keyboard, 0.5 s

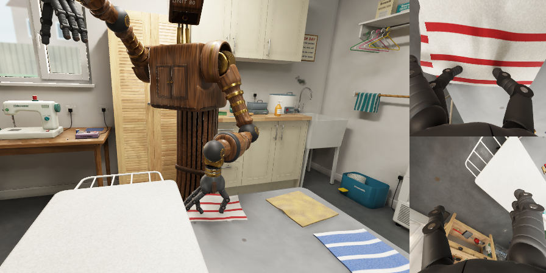R -404 -114 628, 0 100 0, 88 0 -47, 126, tips 0 -75 145, 23 74 147, 0 74 147, -23 74 147. L 39 461 703, 0 100 0, 100 0 9, 57, tips 0 38 145, 23 -103 129, 0 -37 147, -23 -102 129. Camera 1220, 1 24 97, 100 -3 0

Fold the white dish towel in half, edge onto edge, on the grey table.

L> d31 f1 s28 q4 x1
